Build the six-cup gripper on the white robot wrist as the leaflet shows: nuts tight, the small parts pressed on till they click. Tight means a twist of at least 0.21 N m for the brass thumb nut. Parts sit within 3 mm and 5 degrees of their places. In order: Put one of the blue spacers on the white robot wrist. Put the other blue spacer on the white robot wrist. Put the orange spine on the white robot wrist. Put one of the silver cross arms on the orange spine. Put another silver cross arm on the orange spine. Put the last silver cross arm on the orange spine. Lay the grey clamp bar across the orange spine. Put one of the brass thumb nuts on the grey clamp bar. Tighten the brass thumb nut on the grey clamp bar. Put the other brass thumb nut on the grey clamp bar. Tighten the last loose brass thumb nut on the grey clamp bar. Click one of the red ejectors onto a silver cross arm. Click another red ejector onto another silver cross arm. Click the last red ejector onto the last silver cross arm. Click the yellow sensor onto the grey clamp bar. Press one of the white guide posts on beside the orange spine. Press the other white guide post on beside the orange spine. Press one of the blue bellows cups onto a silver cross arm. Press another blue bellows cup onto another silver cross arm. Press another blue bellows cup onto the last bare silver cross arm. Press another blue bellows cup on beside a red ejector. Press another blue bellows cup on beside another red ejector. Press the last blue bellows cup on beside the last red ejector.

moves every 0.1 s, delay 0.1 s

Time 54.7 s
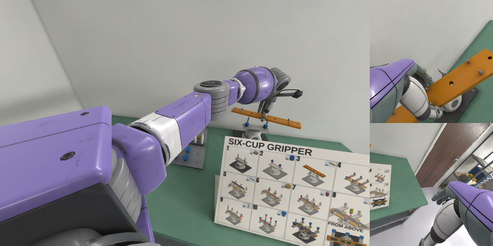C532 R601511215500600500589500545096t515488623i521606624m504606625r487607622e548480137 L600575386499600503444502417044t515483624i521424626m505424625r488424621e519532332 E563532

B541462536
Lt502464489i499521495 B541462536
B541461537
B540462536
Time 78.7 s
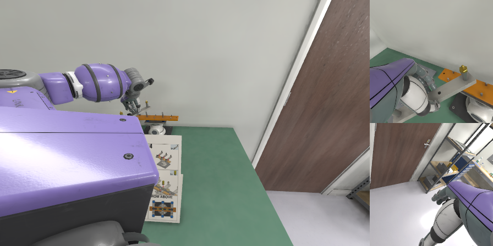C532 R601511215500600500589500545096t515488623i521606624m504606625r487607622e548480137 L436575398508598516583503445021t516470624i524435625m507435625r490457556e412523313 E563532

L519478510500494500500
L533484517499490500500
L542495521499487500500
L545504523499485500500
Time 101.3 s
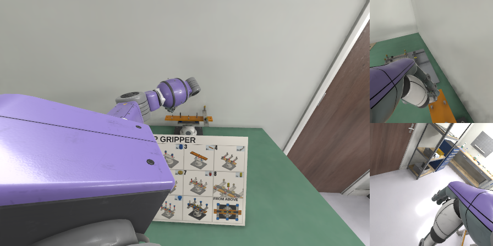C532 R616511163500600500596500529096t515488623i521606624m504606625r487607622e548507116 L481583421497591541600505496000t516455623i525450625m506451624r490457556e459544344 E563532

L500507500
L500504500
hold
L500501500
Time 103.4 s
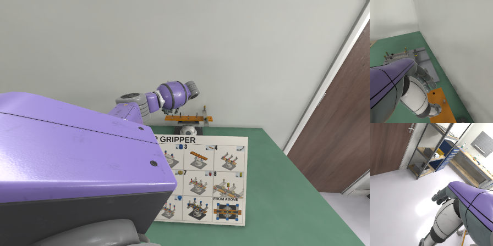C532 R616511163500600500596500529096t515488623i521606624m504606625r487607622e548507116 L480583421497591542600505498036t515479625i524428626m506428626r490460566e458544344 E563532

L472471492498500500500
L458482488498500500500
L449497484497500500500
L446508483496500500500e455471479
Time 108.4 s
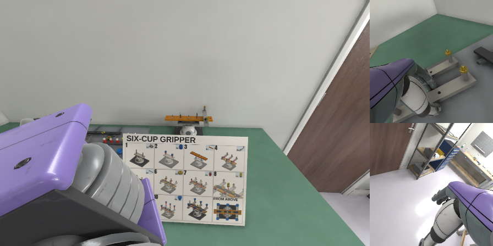C532 R616511163500600500596500529096t515488623i521606624m504606625r487607622e548507116 L347624381498599516600503496030t515475625i524430626m506431626r490460566e412551313 E563532

Lt500495500i500506500m500506500
Lt500495500i500506500m500501500
Lt501495498i499502499m500503498
Lt501487496i499505498m500506497r500500498
Lt502479493i498509497m499510496r500500497
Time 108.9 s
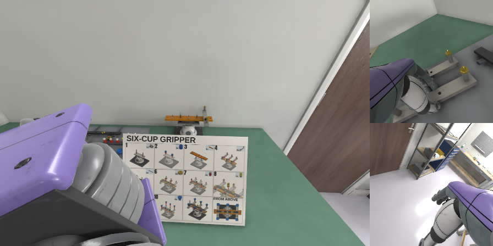C532 R616511163500600500596500529096t515488623i521606624m504606625r487607622e548507116 L347624381498599516600503496023t515472625i524434626m506433626r490460566e412551313 E563532

Lt502479493i499510497m499510496r500500497
Lt502479493i499511497m499511496r500500497
L500495500m500511496r500500497e497500496
L500489500r500500497
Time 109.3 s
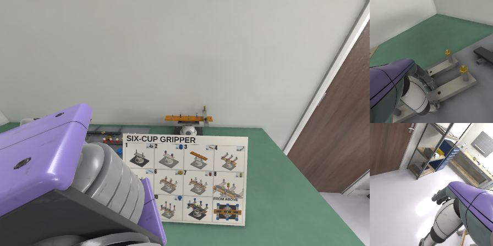C532 R616511163500600500596500529096t515488623i521606624m504606625r487607622e548507116 L347624381498599516600503496021t515470624i524434625m506434625r490460562e412551313 E563532

L500484500r500499497
L500481500
L500482500r500499498
L499485499
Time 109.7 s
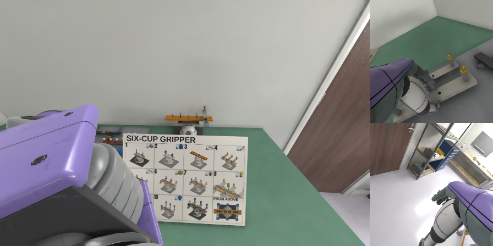C532 R616511163500600500596500529096t515488623i521606624m504606625r487607622e548507116 L347618381498599516600503496021t515470624i524435625m506434625r490459558e409547310 E563532

L499491499r500499498
hold
hold
hold
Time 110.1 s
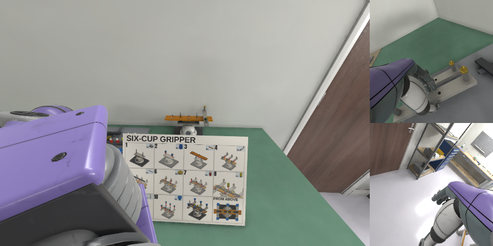C532 R616511163500600500596500529096t515488623i521606624m504606625r487607622e548507116 L347614381498599516600503496021t515470624i524435625m506434625r490458556e408544309 E563532

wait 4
L510496503
L522492506
L534487509
L541483511
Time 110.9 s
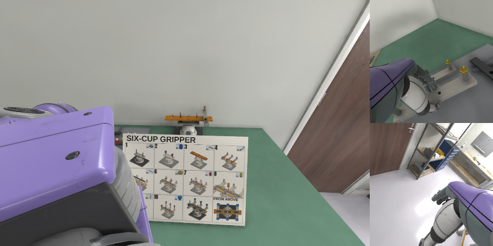C532 R616511163500600500596500529096t515488623i521606624m504606625r487607622e548507116 L353612383498599516600503496021t515470624i524435625m506434625r490458556e408541308 E563532

L546482514
L550482517
L551482517499500499500
L551480517
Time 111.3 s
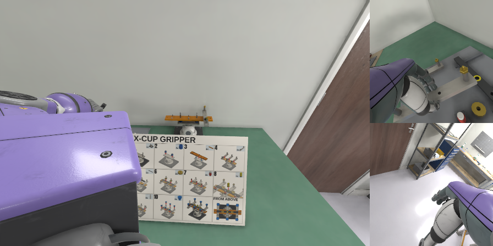C532 R616511163500600500596500529096t515488623i521606624m504606625r487607622e548507116 L372605389497599517600503496021t515470624i524435625m506434625r490458556e408533309 E563532

L551480516
L551481516
L550482516e511499515
L549481517
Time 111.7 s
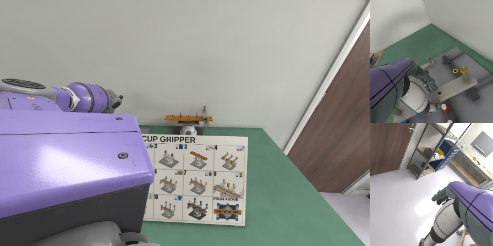C532 R616511163500600500596500529096t515488623i521606624m504606625r487607622e547507116 L393597395498599516600503496021t515470624i524435625m506434625r490458556e412528314 E563532

L550481517
L550482517
L550482516
L550481515
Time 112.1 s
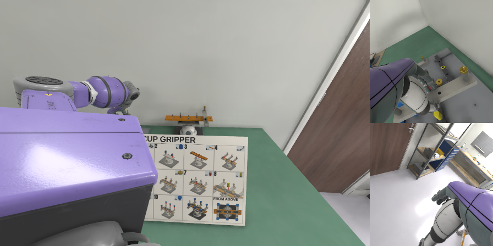C532 R616511163500600500596500529096t515488623i521606624m504606625r487607622e548507116 L413590402498599516600502496021t515470624i524435625m506434625r490458556e418528321 E563532

L549481515
L550481516
L550480516499499500500
L549480516t503479493r500499500
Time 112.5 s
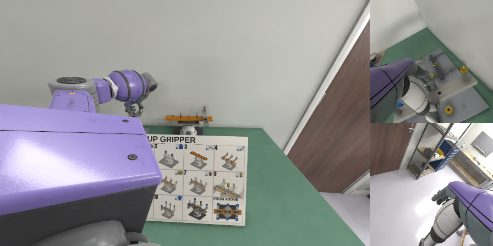C532 R616511163500600500596500529096t515488623i521606624m504606625r487607622e548507116 L434582409498599516600502496021t515470624i524435625m506434625r490458556e428530330 E563532

L550480516
L548482515
L550483516
L550485516
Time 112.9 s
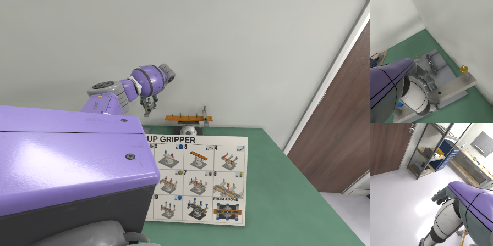C532 R616511163500600500596500529096t515488623i521606624m504606625r487607622e548507116 L455574415498599514600502497021t515470624i524435625m506435625r490457556e444535340 E563532

L551492517e559501514
L550501517501500500500e562498509
L541513514e552500504
L529527508
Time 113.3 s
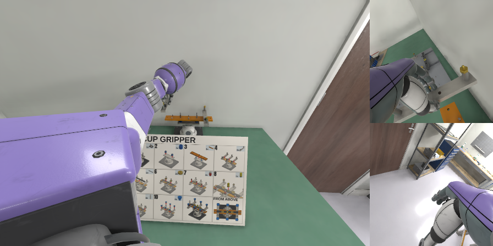C532 R616511163500600500596500529096t515488623i521606624m504606625r487607622e548507116 L475572422499599514600501497021t515470624i524435625m506435625r490457556e468537346 E563532

L514530505
L505527503
L500520502
L500513500
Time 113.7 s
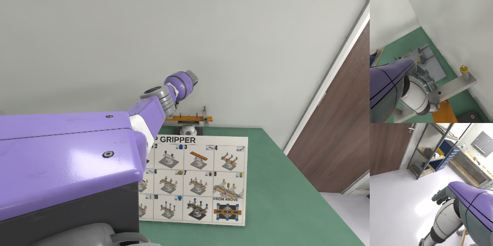C532 R616511163500600500596500529096t515488623i521606624m504606625r487607622e548507116 L481584424498599515600502497021t515470624i524435625m506435625r490457556e479540346 E563532

L499506499
L499502499
L500501500
hold
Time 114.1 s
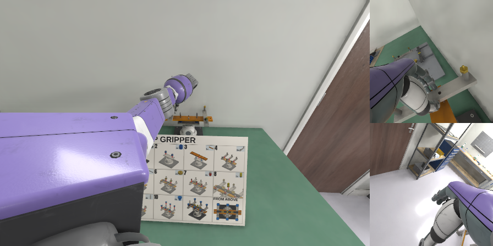C532 R616511163500600500596500529096t515488623i521606624m504606625r487607622e548507116 L481587424498599515600502497021t515470624i524435625m506435625r490457556e478542346 E563532

hold
hold
L499502498
L499505496500501500500
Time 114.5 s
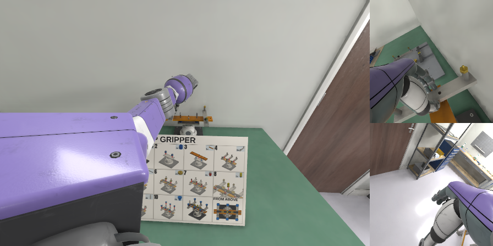C532 R616511163500600500596500529096t515488623i521606624m504606625r487607622e548507116 L481587424499599515600502497021t515470624i524435625m506435625r490457556e479542346 E563532

L500506497
L501506498
L501505499
L501503499
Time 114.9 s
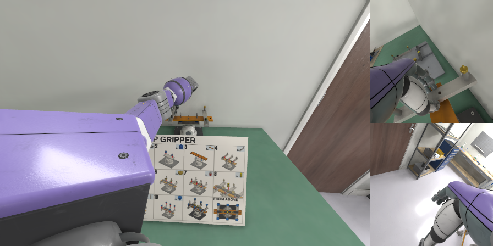C532 R616511163500600500596500529096t515488623i521606624m504606625r487607622e548507116 L481590423499599515600502496021t515470624i524435625m506435625r490457556e476544346 E563532

L500502500
L500501500
hold
hold
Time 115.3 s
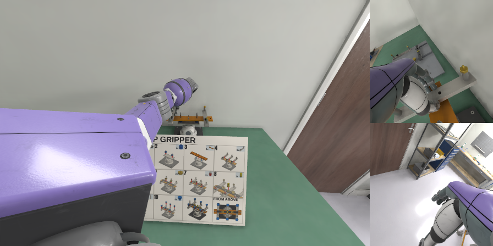C532 R616511163500600500596500529096t515488623i521606624m504606625r487607622e548507116 L481591423499599515600502496021t515470624i524435625m506435625r490457556e476544346 E563532

hold
L500502500
L500504499
L500505499
L500504500
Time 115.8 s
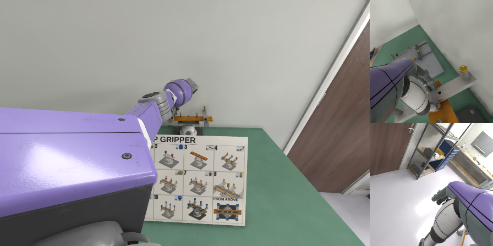C532 R616511163500600500596500529096t515488623i521606624m504606625r487607622e548507116 L481592423499599515600502496021t515470624i524435625m506435625r490457556e476545345 E563532

L500502500
hold
hold
L500501500t501484495i498508498m499507498
Lt500494498i499503499m500502499
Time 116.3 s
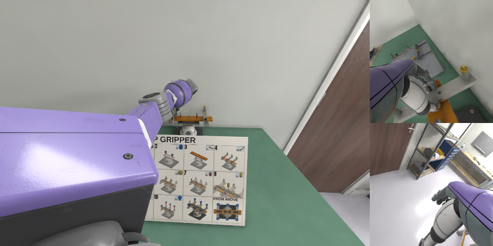C532 R616511163500600500596500529096t515488623i521606624m504606625r487607622e548507116 L481593423499599515600502496021t515471624i524435625m506434625r490457556e476545346 E563532

Lt500501500i500499500m500499500
Lt500501500i501499500m500499500
Lt500501500i500498500m500498500
Lt500502500i500498500m500498500
Lt500505500i500496500m500495500r500501501
L499500500i500497500m500495500r500501505
Lm500495500r500503506
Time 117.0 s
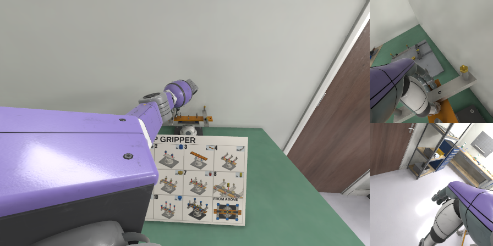C532 R616511163500600500596500529096t515488623i521606624m504606625r487607622e548507116 L481593423499599515600502496031t515476624i524430625m506430625r490457557e476545346 E563532

Lr500502507
L501498500m500500501r500501505
L502487500500502500500m500501500
L505476500500504500500m500502500
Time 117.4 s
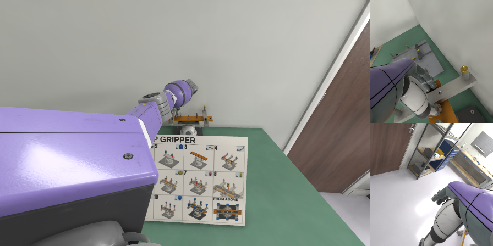C532 R616511163500600500596500529096t515488623i521606624m504606625r487607622e548507116 L481592423499599515600502496034t515477624i524429625m506427626r490460565e476545346 E563532

L509472501500509500500r500500501
L514476501499514500500
L516482502499516500500
L517487502500516500500
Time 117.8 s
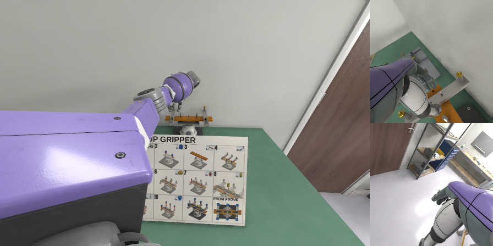C532 R616511163500600500596500529096t515488623i521606624m504606625r487607622e548507116 L485582423501599514598502481034t515477624i524429625m506429625r490460566e473542346 E563532

L518490502501517499500
L517492502500518499500
L518492502500519500500
L520491502501519500500
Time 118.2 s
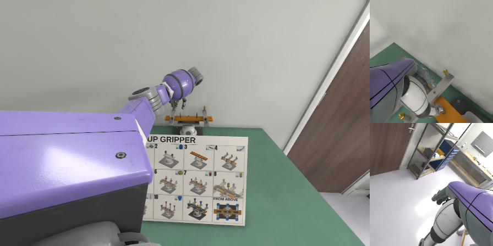C532 R616511163500600500596500529096t515488623i521606624m504606625r487607622e548507116 L494577424505599514589502454034t515477624i524429625m506429625r490460566e469541346 E563532

L520491502501519499500
L517492502501517499500
L515493503501515499500
L513494503501513499500e494495499
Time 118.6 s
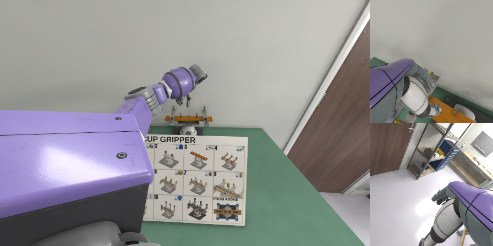C532 R616511163500600500596500529096t515488623i521606624m504606625r487607622e548507116 L501574425509599514577502436034t515477624i524429625m506429625r490460566e467540346 E563532

L510495502501510500500
L506497500501506500500
hold
L501500500500501500500
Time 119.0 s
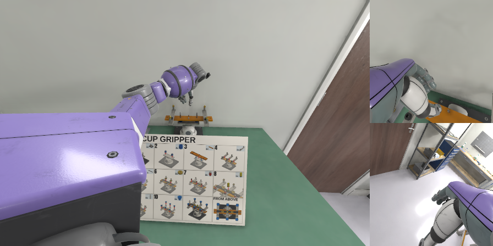C532 R616511163500600500596500529096t515488623i521606624m504606625r487607622e548507116 L504572425511598514568503426034t515477624i524429625m506429625r490460566e465539345 E563532

hold
hold
B500500501
B499501509
B497503524
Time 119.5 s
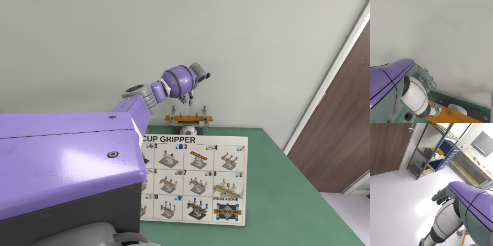C532 R616511163500600500596500529096t515488623i521606624m504606625r487607622e548507116 L505572425511599514567503426034t515477624i524429625m506429625r490460566e465539345 E563532

B494504541
L498500501 B492506555
B490507565
B489507569
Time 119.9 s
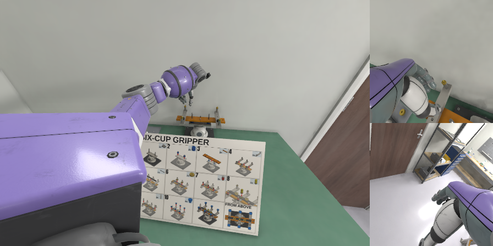C532 R616511163500600500596500529096t515488623i521606624m504606625r487607622e547507116 L504572425510599514568503426034t515477624i524429625m506429625r490460566e465539345 E563532

B489507570
B491507566
B492506558
B494505544
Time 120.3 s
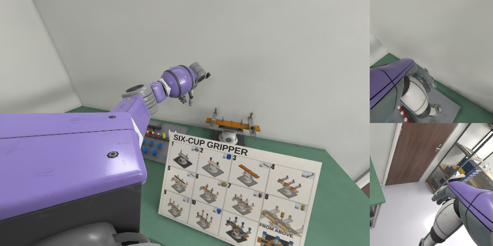C532 R616511163500600500596500529096t515488623i521606624m504606625r487607622e548507116 L504572425511598514567503426034t515477624i524429625m506429625r490460566e465539346 E563532

B496503529
B498501513
L501500499500500500500 B499501512
B498504524
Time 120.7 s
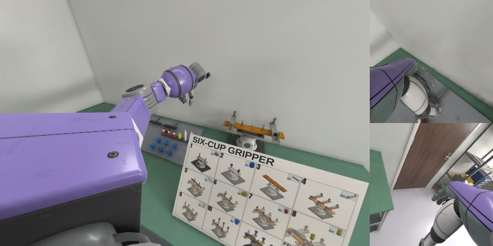C532 R616511163500600499596500529096t515488623i521606624m504606625r487607622e548507116 L505572425511598514567503426034t515477624i524429625m506429625r490460566e465539345 E563532

B496507542
B495509556
B494510568
B493511572
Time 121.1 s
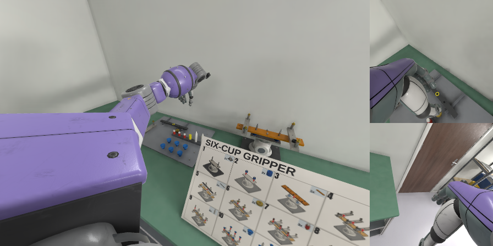C532 R616511163500600500596500529096t515488623i521606624m504606625r487607622e548507116 L504572425511598514567503426034t515477624i524429625m506429625r490460566e465539345 E563532

B493511571
B494510565
B495508554
B497506540
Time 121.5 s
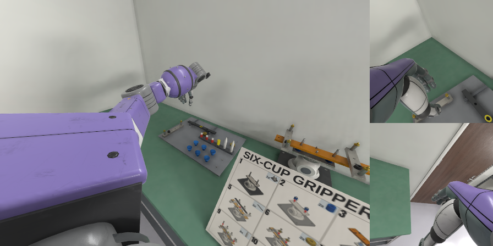C532 R616511163500600500596500529096t515488623i521606624m504606625r487607622e548506116 L504572425511598513567503426034t515477624i524429625m506429625r490460566e465539345 E563532

B498503523
hold
hold
hold
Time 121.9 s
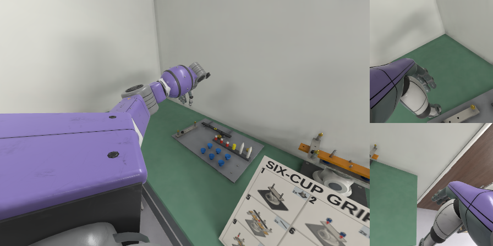C532 R616511163500600499596500529096t515488623i521606624m504606625r487607622e548507116 L505572425511598513567502426034t515477624i524429625m506429625r490460566e465539345 E563532

hold
hold
hold
hold
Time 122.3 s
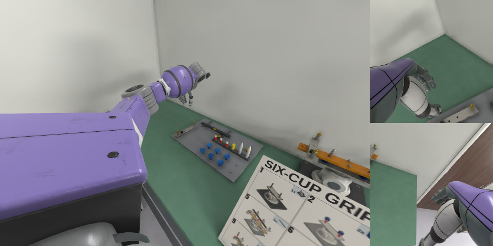C532 R616511163500600500596500529096t515488623i521606624m504606625r487607622e548507116 L504572425511598514567503426034t515477624i524429625m506429625r490460566e465539345 E563532

L500504500t500502500i500498500m500498500
L499510501t500503500i500497500m500497500
L498521501
L498529500m500499500
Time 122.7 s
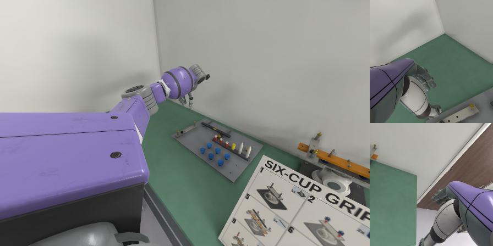C532 R616511163500600500596500529096t515488623i521606624m504606625r487607622e547507116 L504575425511598514567503426038t515479624i524427625m506427625r490460566e465539345 E563532

L498534500
L499534499
L499535500
L499537501
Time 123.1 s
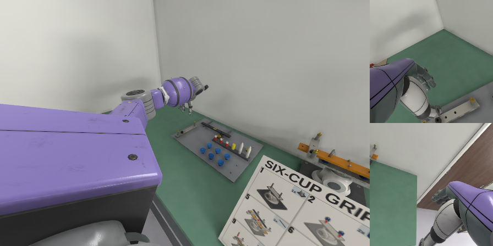C532 R616511163500600500596500529096t515488623i521606624m504606625r487607622e548507116 L504589425511598513567503426039t515480624i524426625m506426625r490460566e463543345 E563532

L499539501
L499539500
L499533500
L500528500
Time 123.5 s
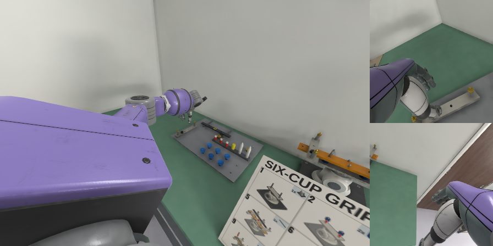C532 R616511163500600500596500529096t515488623i521606624m504606625r487607622e548507116 L503605425511599513567503426039t515480624i524426625m506426625r490460566e464547345 E563532

L500522500
L499516500
L499509500
hold
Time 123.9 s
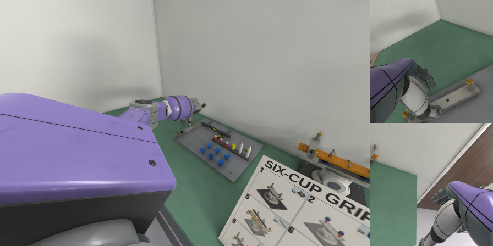C532 R616511163500600500596500529096t515488623i521606624m504606625r487607622e547507116 L503613426511598513567503426039t515480624i524426625m506426625r490460566e466551344 E563532

hold
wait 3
L501499501
hold
hold
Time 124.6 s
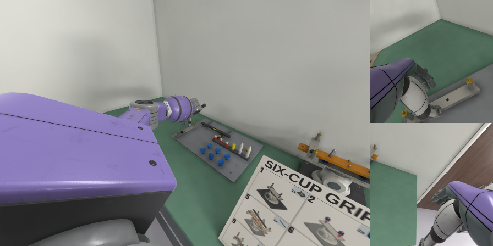C532 R616511163500600500596500529096t515488623i521606624m504606625r487607622e548507116 L503613426511598514567503426039t515480624i524426625m506426625r490460566e466551344 E563532

hold
L500506500
L500512500500499500500
L500516500
L500516500e506503500
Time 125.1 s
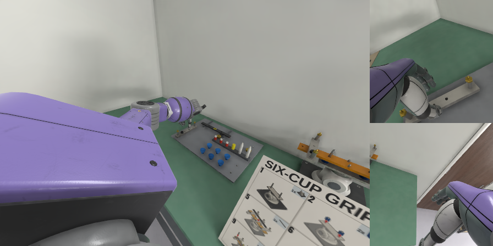C532 R616511163500600500596500529096t515488623i521606624m504606625r487607622e548507116 L503616426511598514568503426039t515480624i524426625m506426625r490460566e467552344 E563532

L500515500
L500511500
L500510500
L501508500
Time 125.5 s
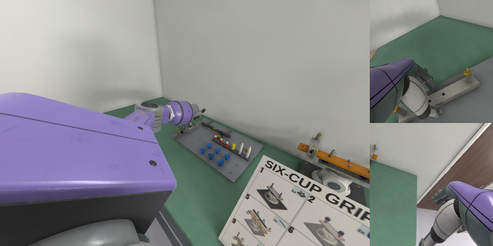C532 R616511163500600500596500529096t515488623i521606624m504606625r487607622e547507116 L503622426511598514568503427039t515480624i524426625m506426625r490460566e469554344 E563532

hold
hold
L499500500
hold
